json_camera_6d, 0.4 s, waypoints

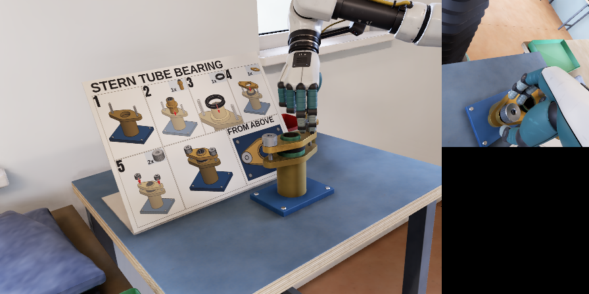R 174 -50 777, 9 93 34, -31 35 -88, 40, tips 15 19 125, 24 75 125, 6 74 125, -10 40 66, -21 39 59. Base. Camera 383, -9 -93 -34
{"arm": {"position": [0.174, -0.050, 0.777], "rotation": [0.947, 0.029, -0.319, -0.308, 0.354, -0.883], "gripper": 0.040, "thumb": [0.015, 0.019, 0.125], "index": [0.024, 0.075, 0.125], "middle": [0.006, 0.074, 0.125], "ring": [-0.010, 0.040, 0.066], "little": [-0.021, 0.039, 0.059]}, "base": [0.000, 0.000, 0.000]}

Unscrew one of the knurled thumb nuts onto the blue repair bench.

{"arm": {"position": [0.175, -0.049, 0.777], "rotation": [0.709, 0.181, -0.682, -0.700, 0.304, -0.647], "gripper": 0.040, "thumb": [0.015, 0.020, 0.125], "index": [0.024, 0.075, 0.125], "middle": [0.006, 0.075, 0.125], "ring": [-0.010, 0.040, 0.065], "little": [-0.021, 0.039, 0.059]}, "base": [0.000, 0.000, 0.000]}
